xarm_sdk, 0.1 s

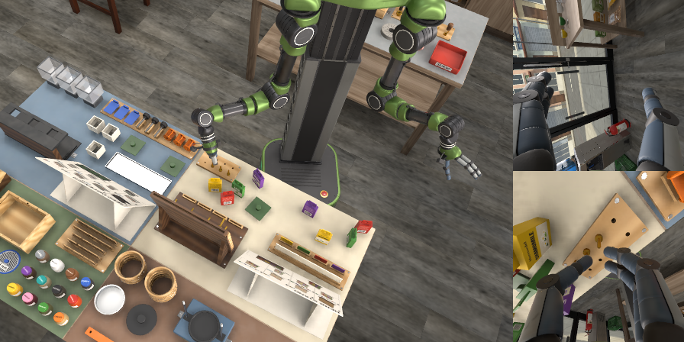R 315 -511 889, -4 13 -99, -96 -29 0, 16, tips 0 -17 146, 12 16 147, -12 16 147. L 443 522 1060, 67 56 -50, -38 -32 -87, 126, tips 0 75 145, 12 -74 147, -12 -74 147. Base. Camera 1331 -444 2602, -49 6 -87, -1 100 8
right.set_servo_cartesian([314.6, -511.0, 888.9, -179.8, 7.9, -73.0])
right.set_gripper_position(107)
right.move_thumb(0.0, -17.2, 145.5)
right.move_index(11.5, 15.8, 146.8)
right.move_middle(-11.5, 15.8, 146.7)
left.set_servo_cartesian([443.3, 522.1, 1060.4, -119.7, 0.1, -50.2])
left.set_gripper_position(850)
left.move_thumb(0.0, 75.2, 145.4)
left.move_index(11.5, -74.1, 146.5)
left.move_middle(-11.5, -74.1, 146.5)
base.move(0.0, 0.0, 0.0)

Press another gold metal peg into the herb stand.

right.set_servo_cartesian([314.1, -510.9, 883.7, -180.1, 8.0, -73.1])
right.set_gripper_position(110)
right.move_thumb(0.0, -17.1, 145.5)
right.move_index(11.5, 16.5, 146.5)
right.move_middle(-11.5, 15.7, 147.1)
left.set_servo_cartesian([443.2, 522.3, 1060.4, -119.7, 0.1, -50.2])
